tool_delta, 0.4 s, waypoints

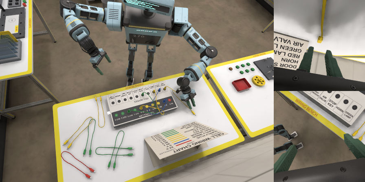R -167 842 627, 44 88 -17, -37 0 -93, 110. L 492 1003 409, 45 59 -67, 83 -1 55, 28. Base. Camera 1056, 6 88 46, 100 -7 0

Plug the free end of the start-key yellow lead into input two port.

R500500500 L509498551502499499500 B500500500
